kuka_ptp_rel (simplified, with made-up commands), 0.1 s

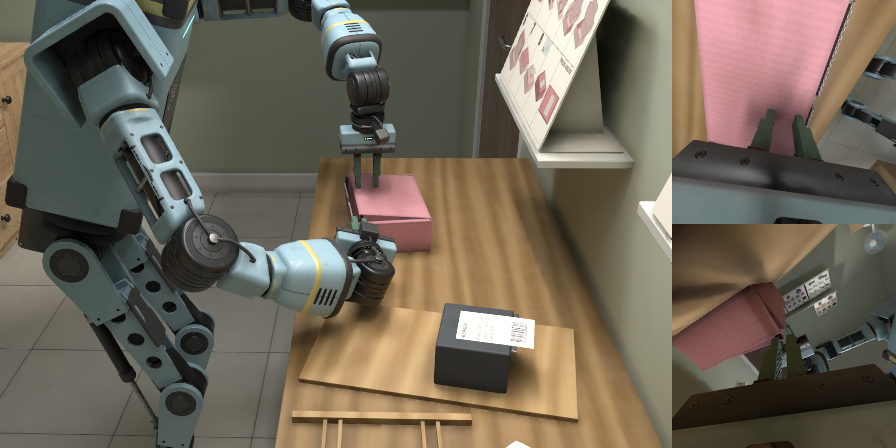R joints 46 39 -51 73 -32 67 -94, 448 -139 82, -1 100 0, -96 -1 28, 9. L joints 113 9 -119 85 98 -63 -16, 479 25 99, -1 0 -100, -100 -2 0, 26. Torso joints 472. Base. Camera 344 -1471 770, 4 89 -46, 100 -5 -1

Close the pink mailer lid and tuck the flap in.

R: GRIP(9.3)
L: PTP_REL {A1 -0.66, A2 -0.16, A3 -0.19, A4 -0.32, A5 -0.51, A6 0.35, A7 0.12}
